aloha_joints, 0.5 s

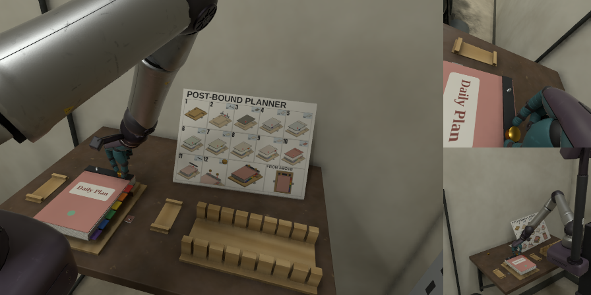R joints 33 68 36 98 15 10 -93, 547 65 80, 1 -1 -100, 54 84 0, 11, tips 15 27 125, 15 64 126, 7 43 74, -10 40 66, -21 39 60. Torso joints 880. Base. Camera -56 -287 592, 84 9 -53, 15 -99 7
[0.572, 1.189, 0.631, 1.704, 0.269, 0.166, -1.618, 0.12, 0.015, 0.027, 0.125, 0.015, 0.064, 0.126, 0.007, 0.043, 0.074, -0.010, 0.040, 0.066, -0.021, 0.039, 0.060, 0.880, 0.000, 0.000, 0.000]

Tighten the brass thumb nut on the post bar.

[0.563, 1.204, 0.617, 1.621, 0.224, 0.349, -1.709, 0.00, 0.016, 0.041, 0.121, 0.018, 0.050, 0.121, 0.007, 0.043, 0.072, -0.010, 0.040, 0.063, -0.021, 0.039, 0.057, 0.880, 0.000, 0.000, 0.000]
